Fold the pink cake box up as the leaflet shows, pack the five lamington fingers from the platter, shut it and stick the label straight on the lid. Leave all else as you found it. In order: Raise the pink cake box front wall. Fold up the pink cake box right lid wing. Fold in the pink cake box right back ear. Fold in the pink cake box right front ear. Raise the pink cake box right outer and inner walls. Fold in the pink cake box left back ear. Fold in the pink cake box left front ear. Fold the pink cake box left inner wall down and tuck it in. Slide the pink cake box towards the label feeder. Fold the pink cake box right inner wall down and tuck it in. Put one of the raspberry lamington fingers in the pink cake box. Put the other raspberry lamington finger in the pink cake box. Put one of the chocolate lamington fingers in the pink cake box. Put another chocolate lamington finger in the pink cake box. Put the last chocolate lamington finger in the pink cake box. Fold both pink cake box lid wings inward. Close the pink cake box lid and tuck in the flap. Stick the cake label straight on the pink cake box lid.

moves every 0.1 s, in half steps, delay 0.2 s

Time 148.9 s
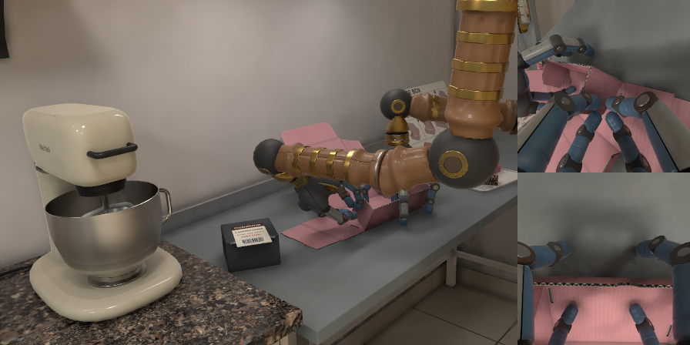C516 R586618544502600498401502515130t500425679i575500679m500574679r424500679e687554526 L550609529568563538499552414016t500518679i519500679m500482679r483500679e582555438

R504504500 L470492476521494513500t500510500i508500499m500490500r490500500
R506492498m499501500 L470490470521498515500t500515500i514500499m500485500r485500500
R506480498 L476490463521500517500t500517500i518500500m500482500r482500500
R506472496500500500500r501499500 L484486463521502519500t500518500i519500500m500481500r481500500
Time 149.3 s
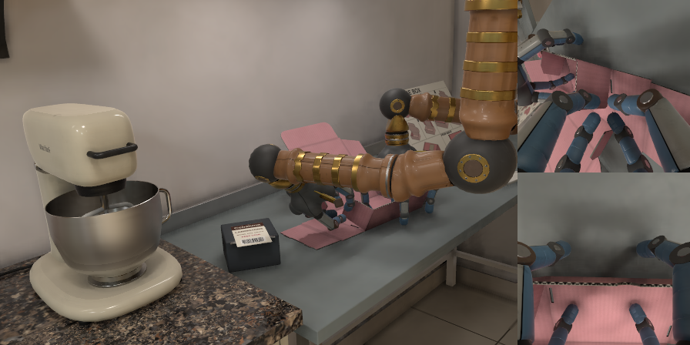C516 R586618544503600496401503514131t500425679i575500679m500575680r425501679e687554526 L542608525560561551500564423027t500524679i523500679m500477679r477500679e586555433

R505474492509502509500 L494482464523504517500t500518500i519500500m500481500r481500500
R509480487517504517500t500504500i496500500m501497500r503498499 L502474468523504513500t500518500i519500500m500481500r481500500
R511484487519504521500t500505500i495500500m501495500r504499499 L508462473521504511500t500518500i520500500m500481500r481500500
R509488487519502523500i495500500r504499500e563482542 L509450479523506511500t500517500i520500500m500481500r481500500
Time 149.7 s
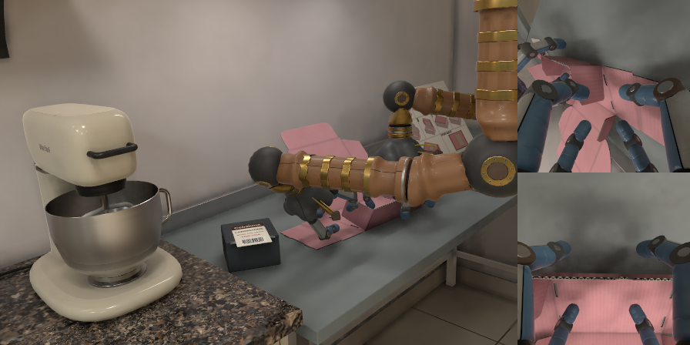C516 R587613543499600500401499515131t500425679i575500679m499575679r426501680e689554527 L538604517553559561490575435071t500546679i544500678m500455679r455500678e592555426

R507492488519502523500t500505500i495500500m500495500r505500500 L507446480523508511500t500517500i519500500m500481500r481500500
R507496486517502523500t500505500i495500500m500495500r505500500 L505448478523508511500t500518500i519500500m500481500r481500500
R507498486514498525500t500505500i495500500m500495500r505500500 L505454478523508511500t500518500i519500500m500481500r481500500
R509500485510494527500t500505500i495500500m500495500r505500500 L505466478523506509500t500518500i519500500m500481500r481500500
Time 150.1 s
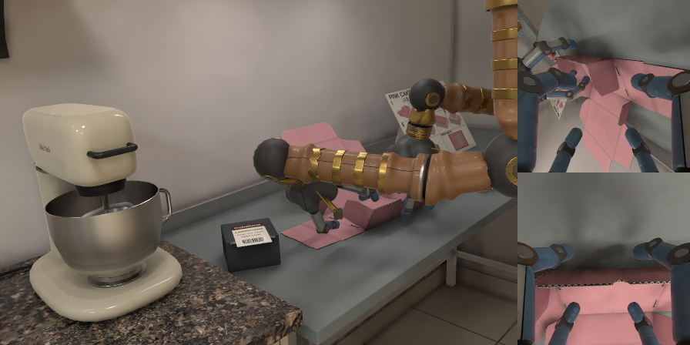C516 R588610541482597516403480516119t500431679i569500679m500570679r431500679e703550536 L539593513551553567480584449116t500568679i568500679m500433679r433500679e597555421

R509504487508490528500t500505500i495500500m500495500r505500500 L503488478518502503500t500516500i519500500m500481500r481500500
R509504489506490524500t500505500i495500500m500495500r505500500e552472535 L497508480516498497500t500515500i518500500m500481500r481500500
R506502494503494514500t500505500i495500500m500495500r505500500 L493520484512498495500t500518500i518500500m500481500r481500500
Rt500506500i495500500m500495500r505500500 L491522489508498495500t500516501i516500500m500483500r483500500
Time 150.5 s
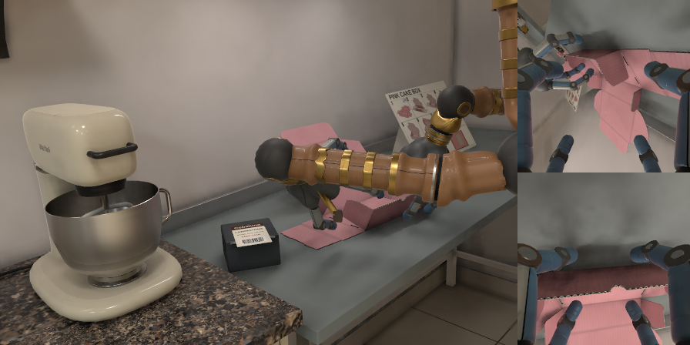C516 R589610538463590522409461509107t500437679i563500679m500564679r436500679e715545542 L540588508550545573474589463161t500590679i591500679m500410679r410500679e601554418

R498502498t500506500i495500500m500494500r505500500
R500506500t500506500i495500500m500494500r505500500 L500502496500498498500t500505500r496500500
R500508500t500506500i495500500m500494500r505500500 L502500498t500503499
R500508500t500506500i495500500m500494500r505500500 Lt500501499
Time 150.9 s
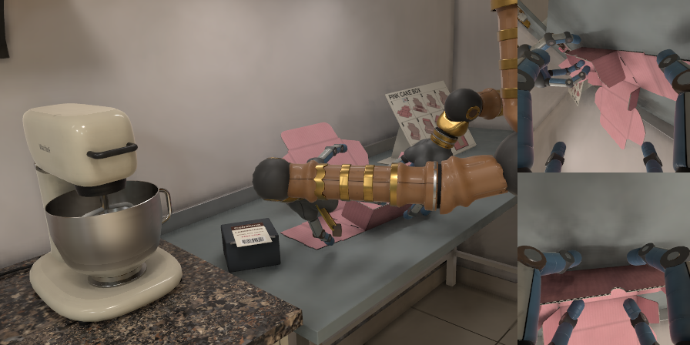C516 R589611538460589522410457508095t500444679i558500679m500558679r442500679e719543545 L538591507550540576477592467195t500608680i609500679m500390679r390500679e601554419

R500506502t500506500i495500500m500494500r505500500
R500506502t500506500i495500500m500494500r505500500
R498508502t500506500i495500500m500494500r505500500
R498506502t500506500i495500500m500494500r505500500
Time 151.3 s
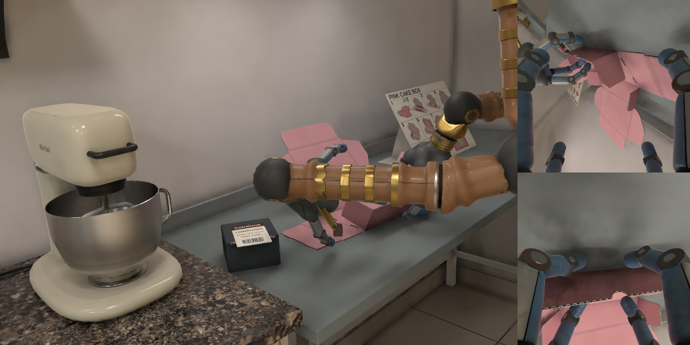C516 R588612538460589522410457508080t500452679i552500679m500551679r448500679e718543545 L538591506550540576478591466195t500610679i610500679m500390679r390500679e601554419

R500502500t500506500i495500500m500494500r505500500
Rt500506500i495500500m500494500r505500500
Rt500506500i495500500m500494500r505500500
Rt500506500i495500500m500494500r505500500
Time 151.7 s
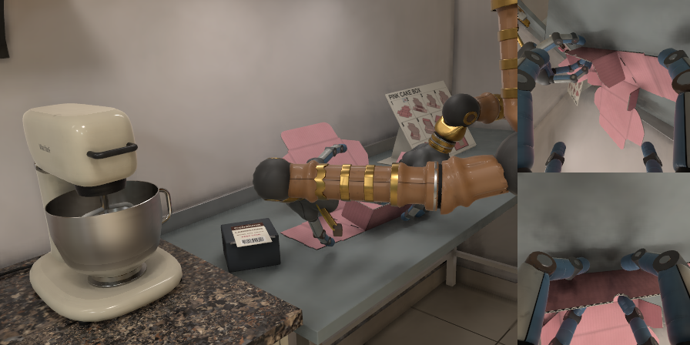C516 R588614539460589522410457508066t500459679i546500679m500544679r453500679e718543545 L538591507550540576478591466195t500610679i610500679m500390679r390500679e601554419

Rt500506500i495500500m500494500r505500500
Rt500506500i495500500m500494500r505500500
Rt500506500i495500500m500494500r505500500
Rt500506500i495500500m500494500r505500500
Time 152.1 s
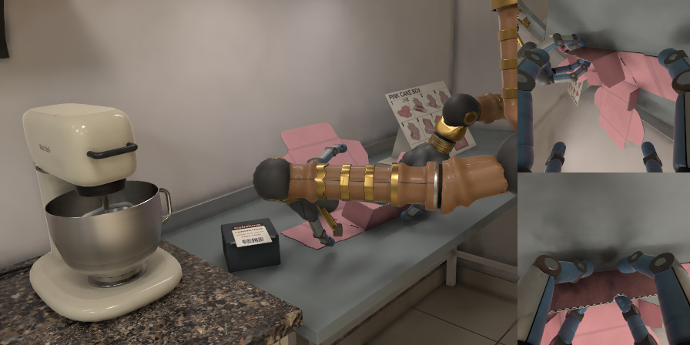C516 R588614539460589522410457508051t500467679i541500679m500538679r459500679e718543545 L538591506550540576478591466195t500610679i610500679m500390679r390500679e601554419

Rt500506500i495500500m500494500r505500500
Rt500506500i495500500m500494500r505500500
Rt500506500i495500500m500494500r505500500
Rt500506500i495500500m500494500r506500500
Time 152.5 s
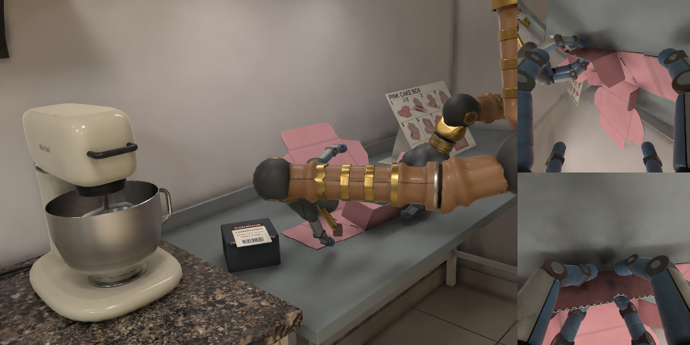C516 R588614539460589522410457508037t500474679i535500679m500531679r465500679e718543545 L538591506550540576478591466195t500610679i610500679m500390679r390500679e601554419

R502500500t500506500i495500500m500493500r506500500
Rt500506500i495500500m500493500r506500500
Rt500506500i495500500m500493499r506500500
Rt500506500i494500500m500493499r506500500
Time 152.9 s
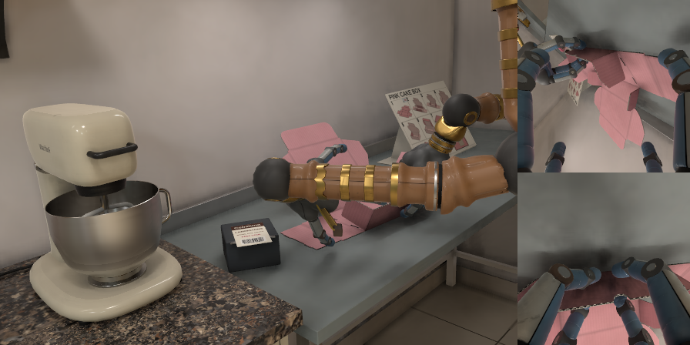C516 R588614539460589522410457508023t500481679i529500679m500524680r471500679e718543545 L538591506550540576478591466195t500610679i610500679m500390679r390500679e601554419

Rt500506500i494500500m500493500r506500500
Rt500506500i494500500m500494500r506500500
Rt500501499i494500499m500499499r506500499
R502500500i494500500r506500500
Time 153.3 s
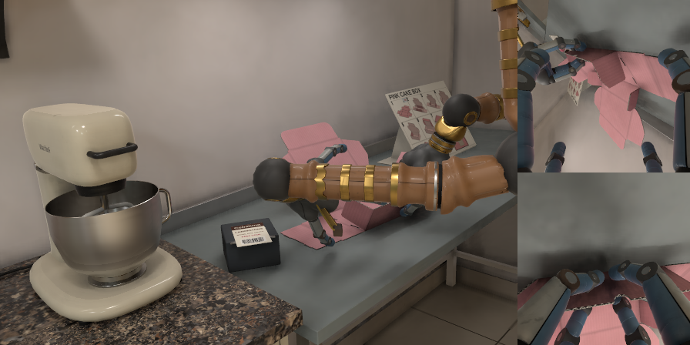C516 R588614539460589522410457508009t500488680i523500679m500517680r478500679e718543545 L538591506550540576478591466195t500610679i610500679m500390679r390500679e601554419

Ri494500500r506500500 L502500500
Ri495500500r506500500 L502502500
R502498498i494500500r501500499 L500502500
Ri494500500 L500502500
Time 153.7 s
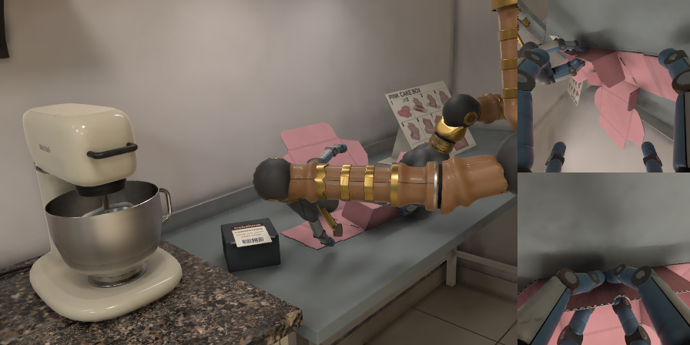C516 R588614539460589522410457508010t500488679i517500679m500517679r483500680e718543545 L538591507550540576478591466195t500610679i610500679m500390679r390500679e601554419

Ri494500500 L500502500
Ri493500499 L502502500
Rt500506497i489500494m500492496r510499495 L502502498
R500494500498500500500t500515491i478500484m500480488r522499487 L500504498
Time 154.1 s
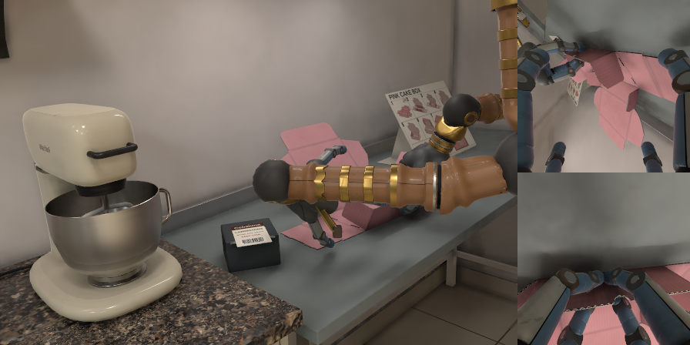C516 R588614539460589522410457508010t500488679i512500681m500517679r483501679e718543545 L538592507550540576478592466195t500610679i610500679m500390679r390500679e600554419

R498488502496500496500t500522485i468500474m501469479r533499478
R496480506490500493500t500522485i467500474r531499478 L500502500
R495470508483500489500m502473481 L500502500
R495464512481502487500t500520486i469499476r529498479e470512496 L500502500
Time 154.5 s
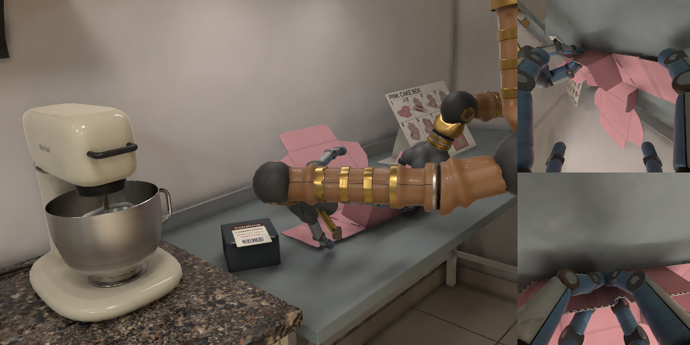C516 R588612539461590520409459509003t500490677i510500679m499513677r487501677e718544544 L538593507550540576478592466195t500610679i610500679m500390679r390500679e600554419

R491460515479500485500 L502502498
R491464513481500485500m503473481 L502502498
R491472511485500489500
R494484506490500493500 L494500506
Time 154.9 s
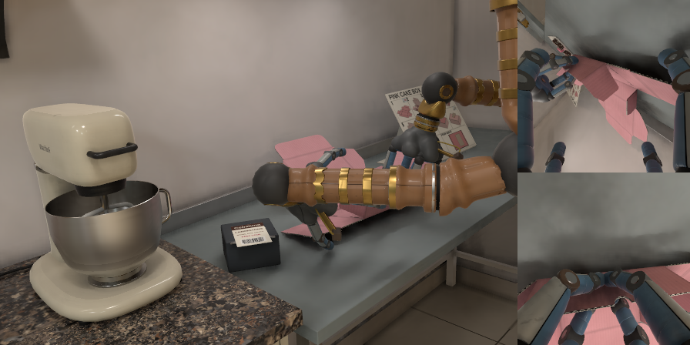C516 R586604542471595506406470514002t500491677i510500679m499513677r487501677e712546543 L537594507550540576478591466195t500610679i610500679m500390679r390500679e600554419

R500492502 L489500517
R502496500 L484500529
L480500535
Ri469499477m504474482r529498480 L480500535
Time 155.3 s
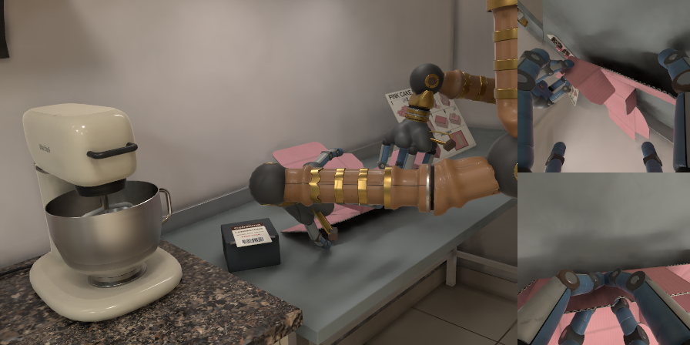C516 R585602543475597499404475516002t500491677i510500678m499512677r487501677e706549540 L536594510550540576478592466195t500610679i610500679m500390679r390500679e598555421

L484498531
L487498523500500502500
L493496514
L498496506
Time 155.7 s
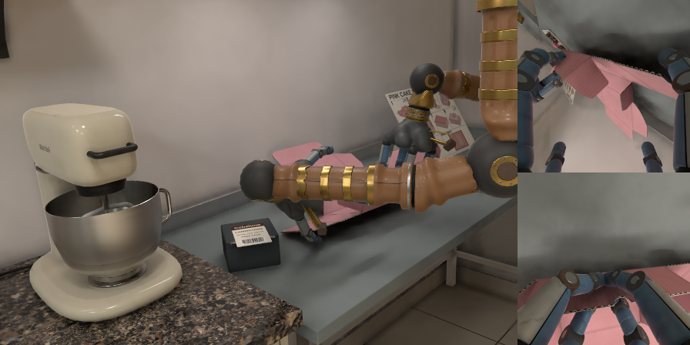C516 R585602543475597499404476516002t500491677i510500679m499512677r488501677e706549540 L531594517551540576478592466195t500610679i610500679m500390679r390500679e593555425

hold
Rt500521486i469498477m505474482r528497480
hold
hold
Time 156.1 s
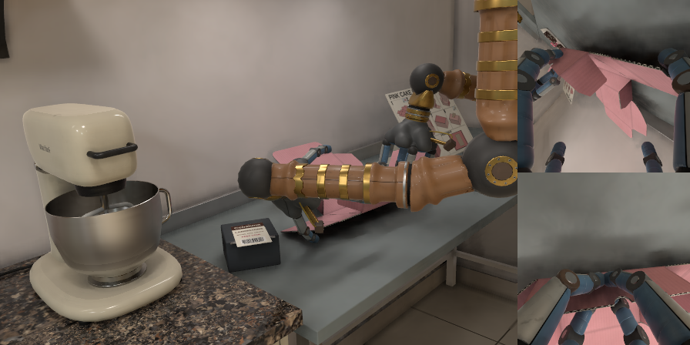C516 R586602543475597500404475516002t500491677i510500679m499512677r488501677e706549540 L530594519550541576477591467195t500610679i610500679m500390679r390500679e591555426

R502502498502500502500
R504508494506500504500
R507516490510500507500
R511524483515500511500t501521485m506474482 L502498500
R513528483519500513500 L504492500500502500500
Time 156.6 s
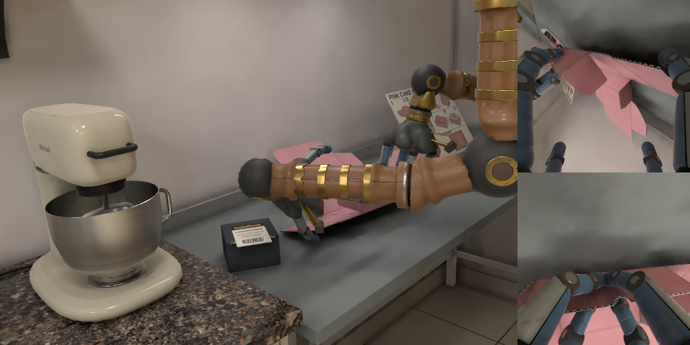C516 R586602543474597502405474515002t500491677i510500679m499512677r488501677e707548540 L530594519550541576477591466195t500610679i610500679m500390679r390500679e592555426

R511530483519500515500 L506482500
R509530487517500513500e527484516 L508472499500504500500
R507530490515500511500 L510466501500506500500
R505524492513498509500t501522485m507475483r528496481 L514460505500506500500
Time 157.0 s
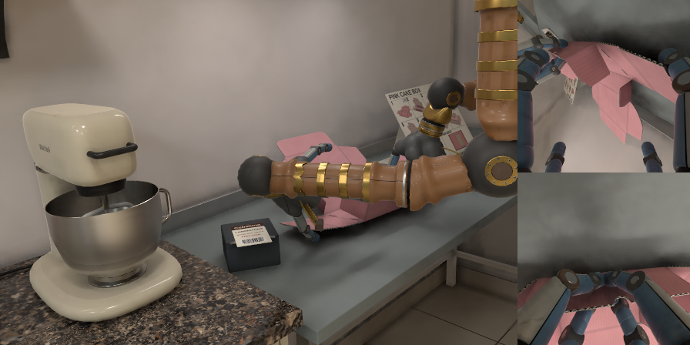C516 R587608540466593514407464512002t500491677i510500679m499512677r488501677e715545543 L531592519551541576477591467195t500610679i610500679m500390679r390500679e591555426

R506518496 L519456509500506500500
R504510498502500502500 L521454511502506500500
R502508500 L521456513502506500500
R502508502 L521460515500506500500t500498501
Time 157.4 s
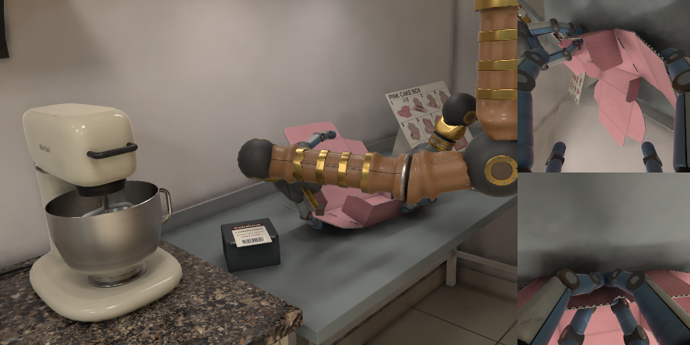C516 R588614539460589521410457508002t500491677i510500679m499512677r488501677e718543545 L534584520554541574475591467195t500610678i610500679m500390679r390500679e592555426

L521460519500506500500
R502502500 L523462523502508498500
L528466526502508498500
Rt501522484m508475483r526496482 L528468528502506500500t500498501
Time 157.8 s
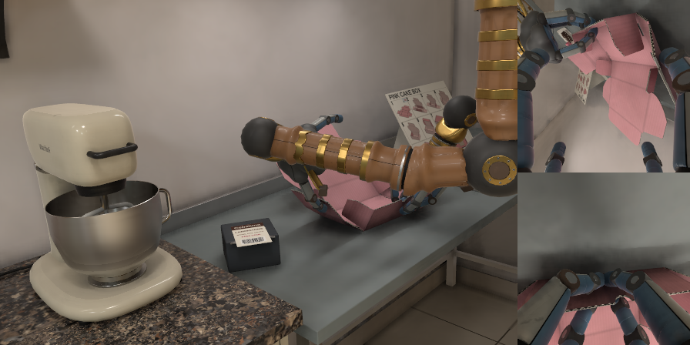C516 R588615539459589522410457508002t500491677i510500679m499512677r488501677e718543545 L538575523557541571474591468195t500611679i610500679m500390679r390500679e591555427

L528472528500506500500
L530476530500506500500t500497501
L530478532502506500500
L532482534502506500500
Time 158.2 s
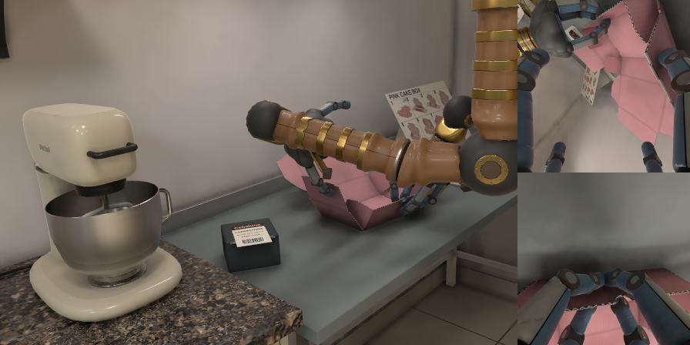C516 R588615539459589522410457508002t500491677i510500679m499512677r488501677e718543545 L544568530561541568473591469195t500610679i610500679m500390679r390500679e590555429

L532486534502506500500
L532490534502506500500t500499500
Rt501523484i470497478m509476483r526495482 L534494532502508500500
L536498530502508500500
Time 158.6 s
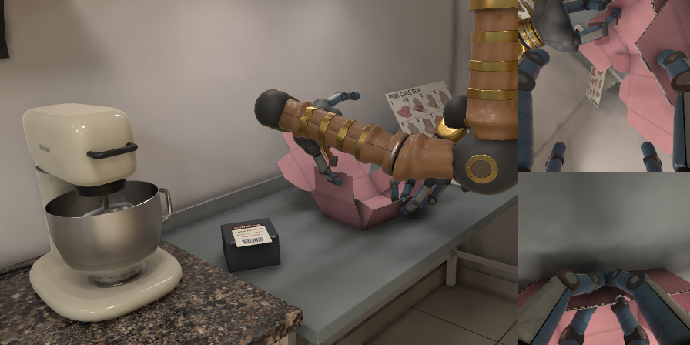C516 R588615539459589522410457508002t500491677i510500679m499512677r488501677e718543545 L551565537564541565471591471195t500609679i610500679m500390679r390500679e589555430

L534500528500506500500
L527500522500504500500
L523502517502504498500t500500501
L515502509t500500501
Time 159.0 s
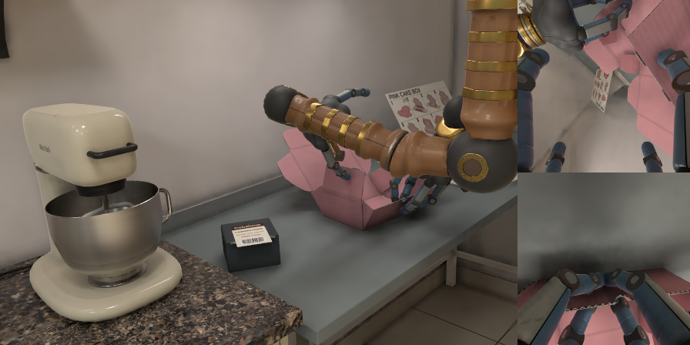C516 R588615539459589522410457508002t500491677i510500679m499512677r488501677e718543545 L558564544567541562469591472195t500609679i610500679m500390679r390500679e587555433

L506500502
Rt501523483m510476484r525495483 Lt500500499
hold
hold
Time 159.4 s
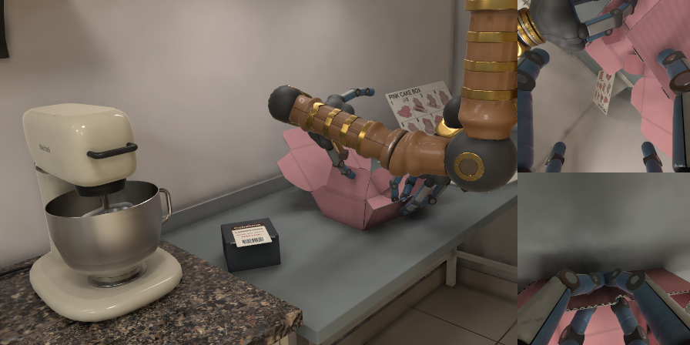C516 R588615539459589522410457508002t500491677i510500679m499512677r488501677e718543545 L561564547569541560469591473195t500609680i610500679m500390679r390500679e587555433

L492498503496500496500
L480500507487500489500
L466500504483500485500
L456500495483496485500
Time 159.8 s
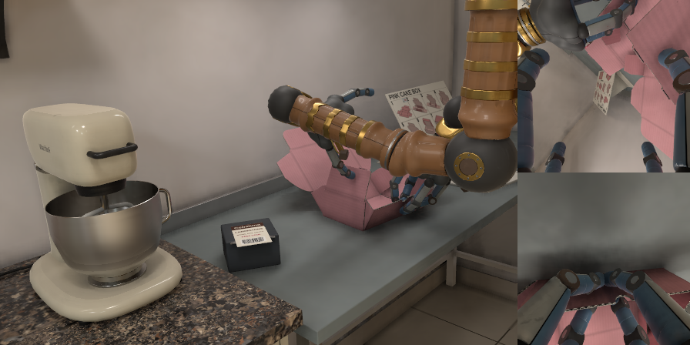C516 R588615539459589522410457508002t500491677i510500679m499512677r488501677e718543545 L561564547569541560470591472195t500610678i610500679m500390679r390500679e586555434

L447504485483494485500
L443510480483494487500
Rt501523483m511477484r524494484 L440514478481494487500
L441520480481494487500t500500501
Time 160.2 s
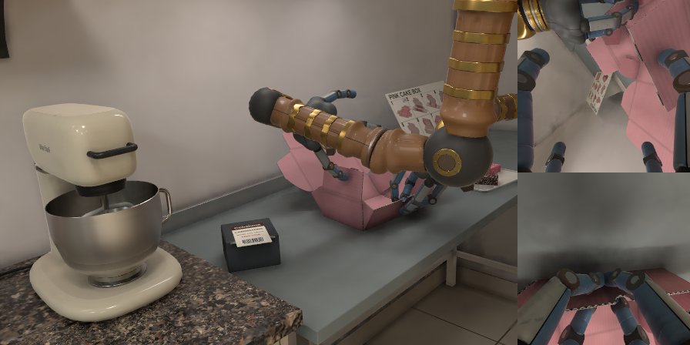C516 R588615539459589522410457508002t500491677i510500679m499512677r488501677e719543545 L551565546572540556482590459195t500609678i610500679m500390679r390500679e580554441

L441530480481494487500
L445536481481494487500
L449542481481494487500
Rt501524482 L453548483481494487500e458492509
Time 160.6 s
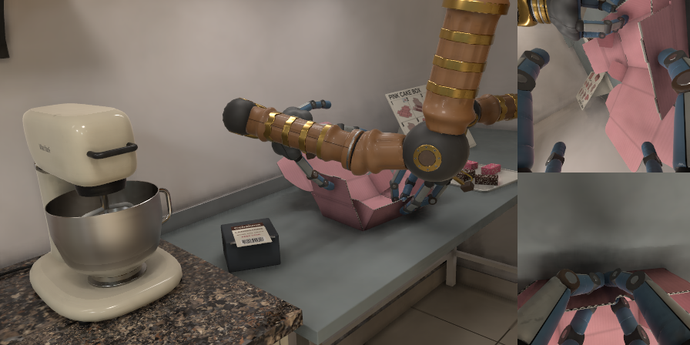C516 R588615539459589522410457508002t500491677i510500679m499512677r488501677e719543545 L538570542574540554493584446195t500610679i610500679m500390679r390500679e572553446

L459548487479492489500
R500498498 L465546488479492489500
L476538496479494489500
R500496498t501524483m512478485r523494485 L482530499479494489500t500499500i499500500m500502500r501500500
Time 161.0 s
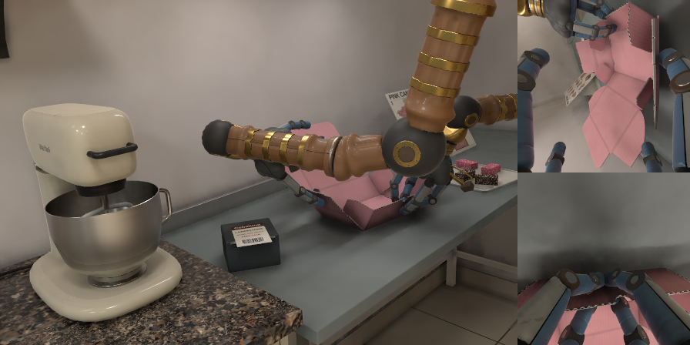C516 R588615539459589522410457508002t500491677i510500679m499512677r488501677e719543545 L527580538576540552505576435195t500609679i610500679m500390679r390500679e564551449

L494524500484494495500t500494500i493500500m500507500r507500500
R502496502 L506518498490496505500t500489500i488500500m500512500r512500500
R502498506502498500500t501524482r523493485 L510514495t500490499i489500499m500510499r511500499
R501500510 L506508498t500492499i489500499m500510499r510500499
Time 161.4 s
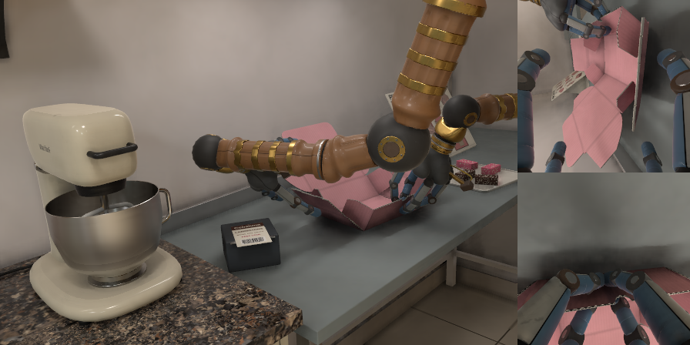C516 R588614539460589522410457508002t500491677i510500679m499512677r488501677e718543545 L523588538577540550514565425195t500608680i607500679m500393680r393500679e560549452

R501500514500498500500 L504508500500498502500t500494499i489500499m500510499r511500499
R499498518500496500500 L502508500500496502500t500494500i488500500m500511500r512500500
R499498522500496502500e503492516 L502508502500496500500t500494500i487500500m500512500r513500500
R502498524500496502500t501524482i470498479 L504506504500496500500t500493500i487500500m500513500r513500500
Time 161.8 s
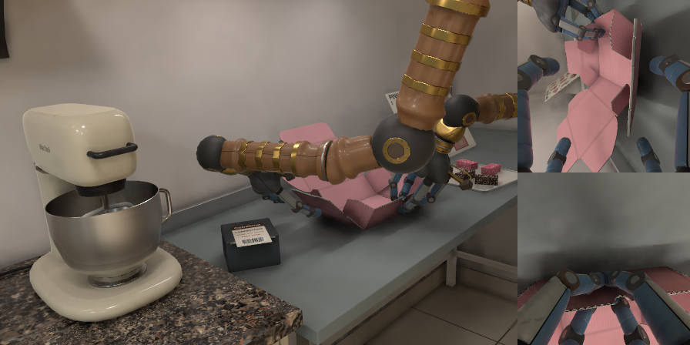C516 R588614541459589522410457507002t500491677i510500679m500512677r488501677e719543545 L524591537575543550513564424169t500595679i592500678m500407679r407500679e561550451

R502498528500496500500t501524482 L504506506500496500500t500492500i487500500m500512500r513500500
R498498528500496500500t501524482 L504506506500496500500t500491500i487500500m500512500r513500500
R498498528500496500500t501524482m512479486r522492485 L503506508500496500500t500491500i487500500m500512500r513500500
R500498528502496500500t501525482 L503506508500494500500t500491500i488500500m500512500r512500500
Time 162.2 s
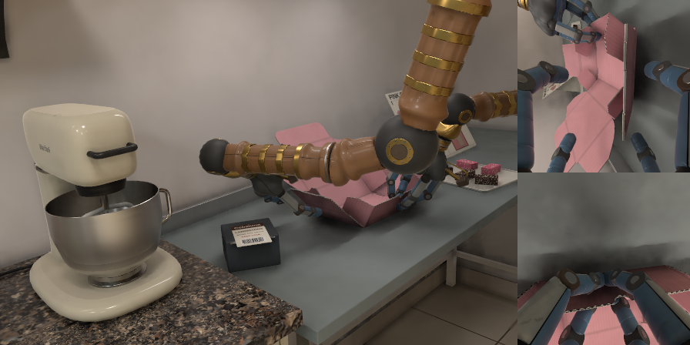C516 R588614547458589520410457504002t500491677i510500679m500512677r488501677e720541548 L524593539574543552515564425146t500587679i577500678m500421679r423500679e562550450

R500498530502494500500t501525482 L503506508500494500500t500490500i488500500m500512500r512500500
R498500532t502525482 L503508508500494502500t500490500i488500500m500512500r512500500
R498502530500496500500t502525482 L503508508t500489500i488500500m500512500r512500500
R500500528500496500500t502525482e499494518 L504508506500496500500t500488500i489500500m500512500r512500500
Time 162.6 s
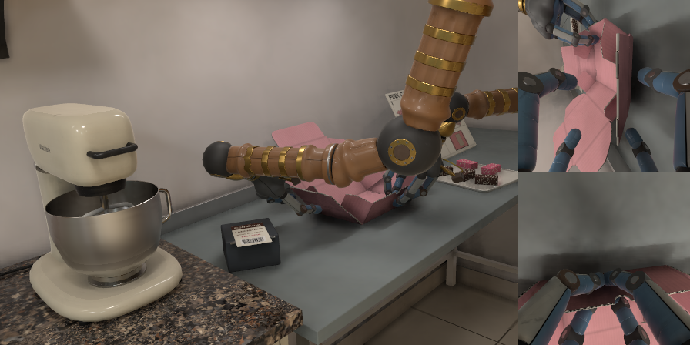C516 R587614553458589519410457500002t500491677i510500679m500512677r488501677e720541550 L525594541572543555518564425121t500575679i562500678m500435679r437500679e563551450

R500500528500496502500t502525482 L504508506500494500500t500488500i489500500m500512500r512500500
R500498526502496502500t502525481 L506508506500494500500t500488500i490500500m500512500r510500500
R500498524502496500500t502525481 L506506504t500488500i496500500m500505500r505500500
R501498520t502525481 L506506504502496500500t500488500i496500500m500505500r503500500
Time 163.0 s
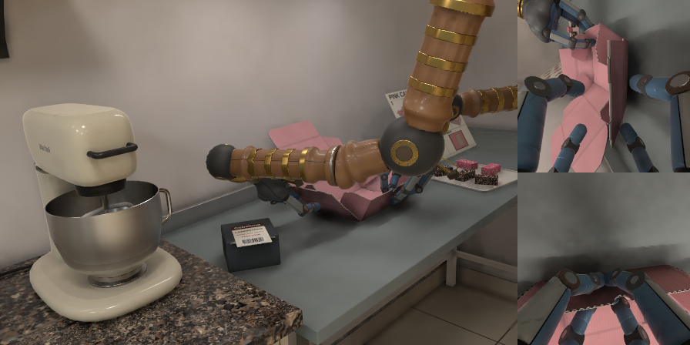C516 R586614560457589517410457498002t500491677i510500679m500512677r488501677e720539554 L525596543569544557521564426092t500561679i549500679m500449679r451500679e565551449

R501498516500498500500t502525481 L504508502i499500500m500501500r501500500
R501498512500498500500t502525481r522491485 L504508498500498500500t500495498i489500497m500512497r511500497
R501498510t502525481m511480486 L504504498t500498500i499500500m500501500r501500500
R500498506502498500500t502525482r521491486 L504502498500498500500t500496499i496500499m500505499r504500499
